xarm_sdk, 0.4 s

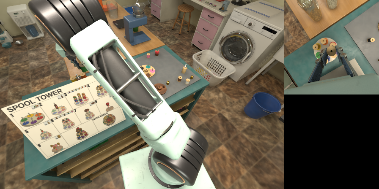R 635 266 190, 29 -4 -96, -10 -100 1, 33. Base. Head -18 54. Camera -10 113 695, 56 -18 -81, -30 -95 0
arm.set_servo_cartesian([634.9, 266.0, 189.7, 179.5, -17.1, -5.4])
arm.set_gripper_position(201)
base.move(0.0, 0.0, 0.0)
head.move(-17.6, 54.4)

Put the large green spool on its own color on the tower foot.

arm.set_servo_cartesian([621.2, 358.8, 193.9, 179.8, -17.1, -2.8])
arm.set_gripper_position(165)
base.move(-0.1, 0.1, 0.0)
